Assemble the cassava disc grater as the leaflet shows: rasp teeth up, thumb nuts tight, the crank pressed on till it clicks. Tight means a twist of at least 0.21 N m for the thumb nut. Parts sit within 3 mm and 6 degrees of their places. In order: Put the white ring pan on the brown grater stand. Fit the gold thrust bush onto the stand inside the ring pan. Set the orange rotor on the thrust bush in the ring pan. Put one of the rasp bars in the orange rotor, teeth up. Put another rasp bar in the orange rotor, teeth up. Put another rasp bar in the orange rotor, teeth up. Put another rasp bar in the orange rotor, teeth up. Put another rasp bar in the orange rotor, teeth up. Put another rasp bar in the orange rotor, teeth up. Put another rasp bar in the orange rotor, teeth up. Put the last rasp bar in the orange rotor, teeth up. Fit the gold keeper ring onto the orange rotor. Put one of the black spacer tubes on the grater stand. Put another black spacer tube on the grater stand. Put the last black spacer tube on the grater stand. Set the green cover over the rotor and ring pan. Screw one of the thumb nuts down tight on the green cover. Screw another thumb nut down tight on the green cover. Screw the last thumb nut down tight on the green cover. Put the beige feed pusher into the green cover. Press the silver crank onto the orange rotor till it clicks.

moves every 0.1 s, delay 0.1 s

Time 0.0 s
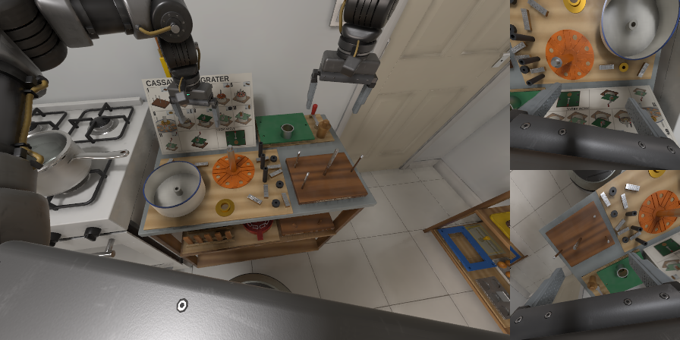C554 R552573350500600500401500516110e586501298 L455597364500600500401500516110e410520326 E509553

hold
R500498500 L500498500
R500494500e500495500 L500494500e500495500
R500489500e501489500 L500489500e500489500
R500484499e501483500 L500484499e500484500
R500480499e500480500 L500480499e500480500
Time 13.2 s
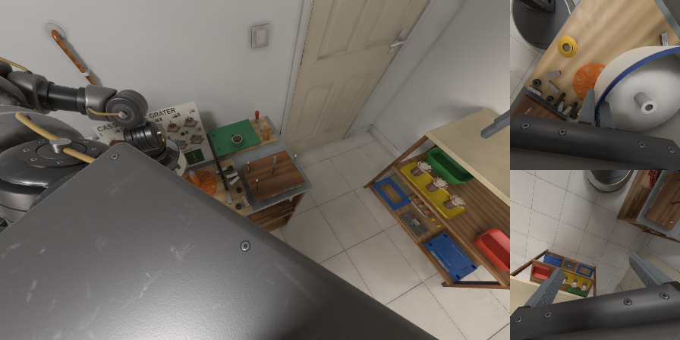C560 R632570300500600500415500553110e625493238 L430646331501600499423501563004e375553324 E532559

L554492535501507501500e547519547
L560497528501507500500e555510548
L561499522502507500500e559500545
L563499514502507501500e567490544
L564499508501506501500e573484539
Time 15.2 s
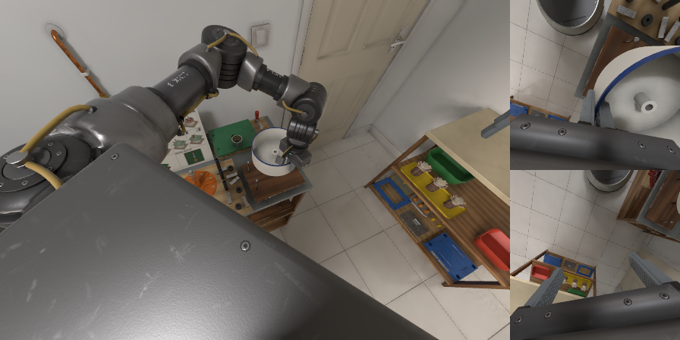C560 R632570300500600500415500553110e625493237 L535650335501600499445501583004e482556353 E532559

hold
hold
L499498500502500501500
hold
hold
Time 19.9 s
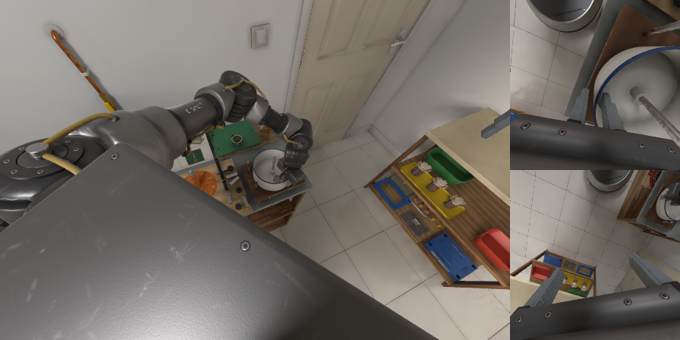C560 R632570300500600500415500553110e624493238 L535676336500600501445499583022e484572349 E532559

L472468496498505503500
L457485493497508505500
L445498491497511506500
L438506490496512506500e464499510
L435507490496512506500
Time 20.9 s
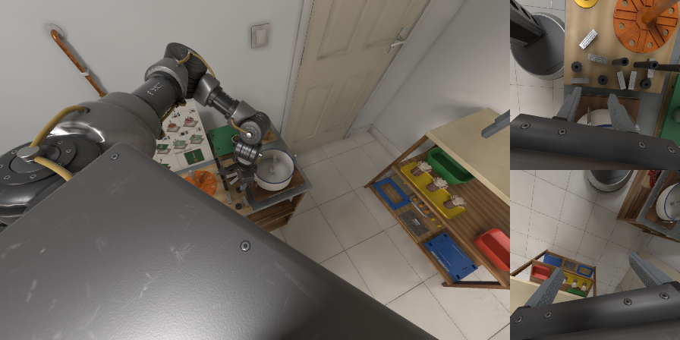C560 R632570300500600500415500553110e624492238 L479668328481598496479500598046e448568358 E532559

L436507492499512507500e466505497
L435507493499512507500e464504496
L436506495500512507500
L435505496500512507500
L436505499500512507500
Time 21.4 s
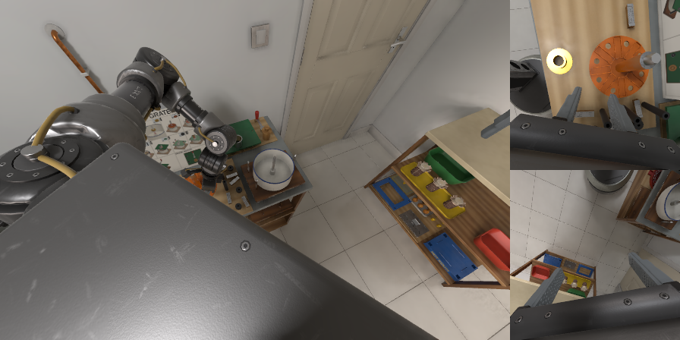C560 R632570300500600500415500553110e625493238 L444672324468595501502500600046e428570355 E532559

L436505502501512507500
L437506505501512507500e449503480
L437506508501512507500e441503472
L436505510502512507500e438499466
L439505513502512506500e443493464
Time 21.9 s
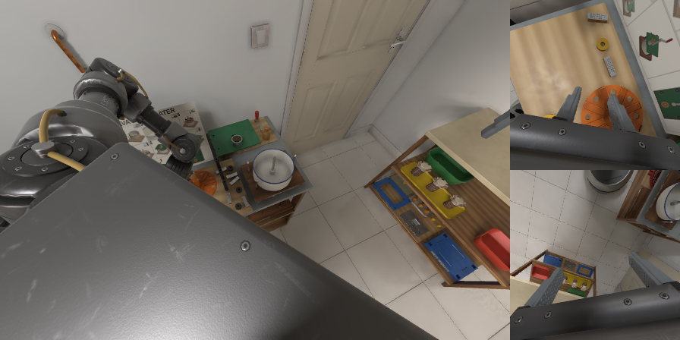C560 R632571300500600500415500553110e625493237 L409676327457590510524501597046e398571342 E532559

L443507514502511506500e453490467
L452516513503509505500e470494477
L466526510502507503500e486504486
L481529506501505502500e497513493
L492527502
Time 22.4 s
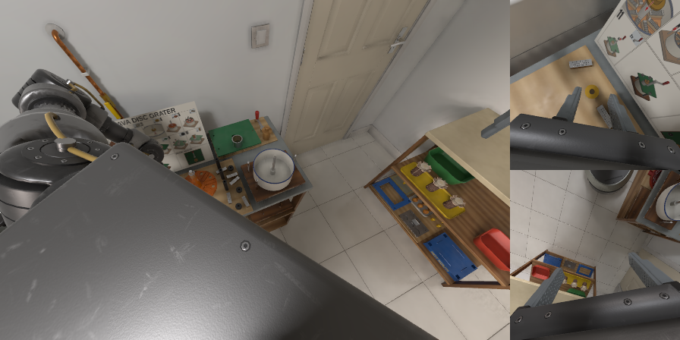C560 R632570300500600500415500553110e625493238 L384685333451585521540501592046e385571331 E532559

L499518500
hold
hold
L501500500
hold
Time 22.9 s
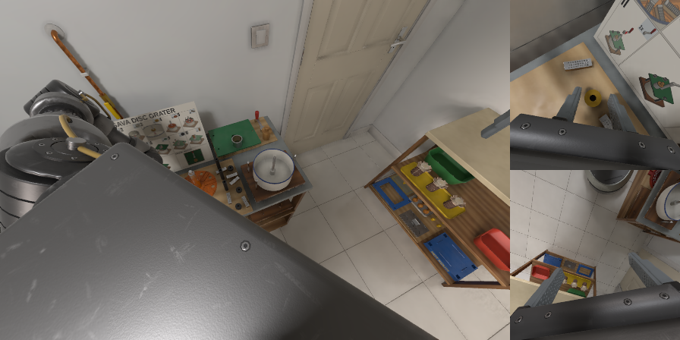C560 R632570300500600500415500553110e625493238 L382691333451585522541500591046e386574331 E532559

L500507501
L500514501
L500516500
L501514499500500499478
L501508499
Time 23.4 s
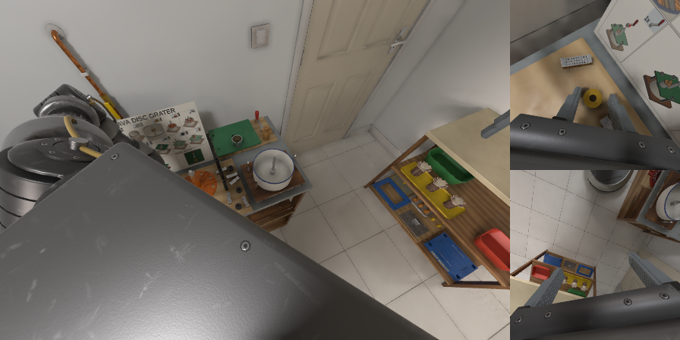C560 R632570300500600500415500553110e625493237 L382697333452585521541500591046e389579332 E532559

L501503499
hold
L500499500
L499489500
L499476500500500500493
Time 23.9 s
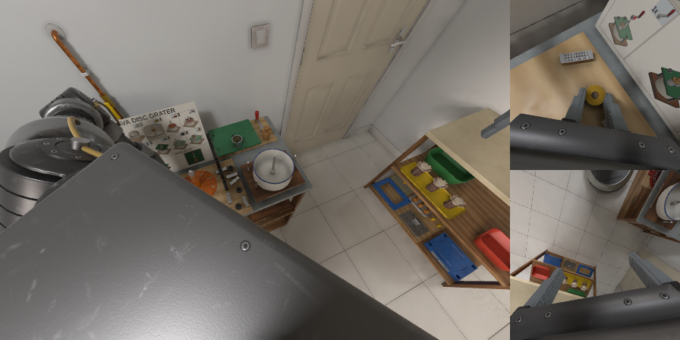C560 R632570300500600500415500553110e625493238 L383697333452585522541500591031e388578332 E532559

L500459499
L501446500
L509443501
L519446502500501501500
L533457506500505501500
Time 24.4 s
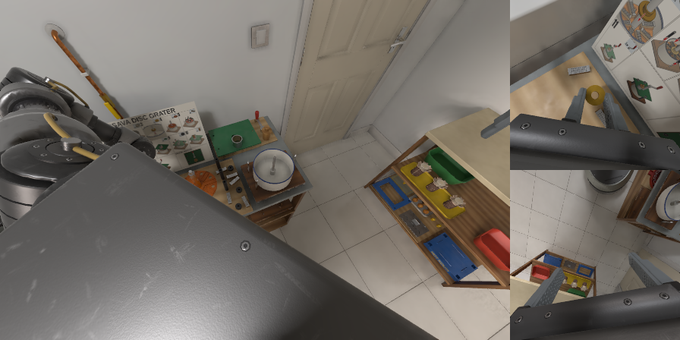C560 R632570300500600500415500553110e625493238 L386672333453586522541500591031e378562328 E532559

L547470510500510501500e536508533
L550484511500511501500e559508548
L546492511501509502500e571503553
L543495509500508502500e577498547
L549495509500509501500e586496540
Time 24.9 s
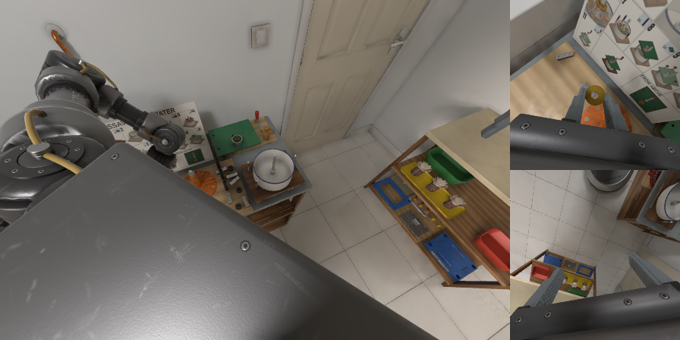C560 R632571300500600500415500553110e625493237 L409661337457585529555499583031e407564348 E532559

L558494511500510500500e594494532
L563494511500511501500e595492523
L563494512500511501500e584490511
L564495512500511500500e575486503
L562496510500511500500e564487498
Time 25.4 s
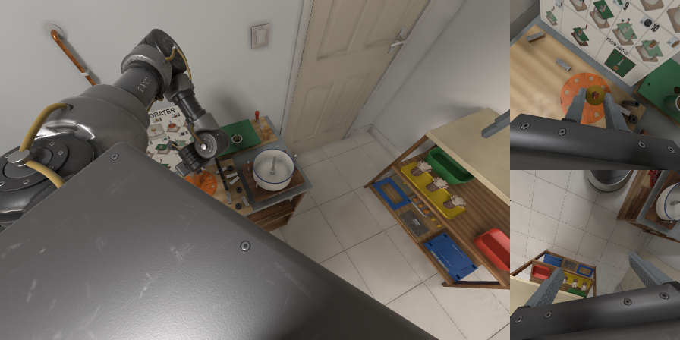C560 R632570300500600500415500553110e624493238 L441658344462585538571500571031e453558359 E532559

L563495510500512499500e560483493
L564496509500512499500e554483491
L564495510500512500500e545486489
L564495510500512500500
L564495510500511500500
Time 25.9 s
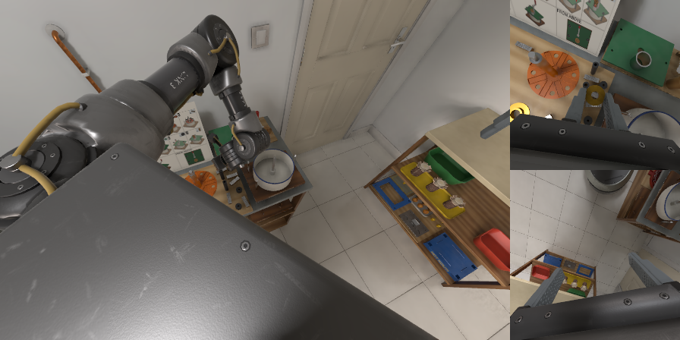C560 R632571300500600500415500553110e625493238 L476656349471585545585500553031e481551354 E532559

L565495510500511499500
L564495510500512499500
L563495509500512499500
L556496508500510500500e526495485
L547498507500508500500e523496487
